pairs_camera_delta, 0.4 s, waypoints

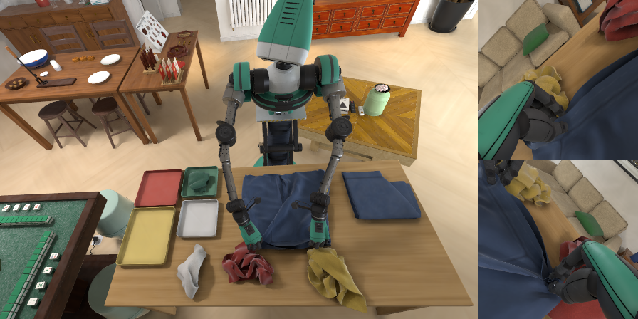R 84 387 1066, 18 71 68, 50 53 -69, 0, tips 14 37 125, 21 51 126, 6 52 127, -13 47 122, -28 49 110. L 327 370 1041, 9 65 75, 10 -76 64, 0, tips 15 -38 126, 22 -54 126, 3 -51 127, -13 -49 122, -28 -50 110. Base. Camera 1108, -9 -61 -79

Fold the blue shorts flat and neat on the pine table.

R: position x=+0 y=+1 z=+0 rotation rx=-0.1 ry=+0.0 rz=+0.0 grip=+1 thumb thumb_x=+6 thumb_y=+39 thumb_z=-20 index index_x=-2 index_y=-22 index_z=-11 middle middle_x=-1 middle_y=-14 middle_z=-7 ring ring_x=+0 ring_y=+0 ring_z=+0 | L: position x=+1 y=-2 z=+1 rotation rx=+0.1 ry=-0.1 rz=+0.0 thumb thumb_x=+1 thumb_y=-20 thumb_z=-6 index index_x=-2 index_y=+12 index_z=-4 middle middle_x=+1 middle_y=+8 middle_z=-3 ring ring_x=+0 ring_y=+2 ring_z=+0 little little_x=+0 little_y=+1 little_z=+0
